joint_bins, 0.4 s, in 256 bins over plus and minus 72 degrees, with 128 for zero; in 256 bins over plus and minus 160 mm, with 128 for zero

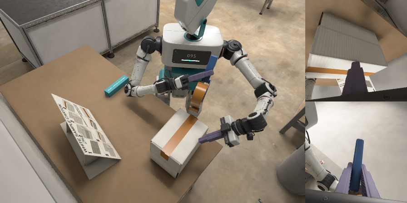R joints 23 20 -34 131 -66 29 -92, 313 77 1201, 0 88 48, 78 -30 54, 22. L joints 75 31 -58 72 106 -80 -51, 571 57 997, 2 -71 -70, 100 3 0, 0. Torso joints 326. Base. Camera 1043 -171 1853, -63 -2 -78, -7 100 3

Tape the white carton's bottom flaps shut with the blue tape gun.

169 166 146 129 149 139 181 0 108 128 139 112 139 138 99 0 128 128 128 128
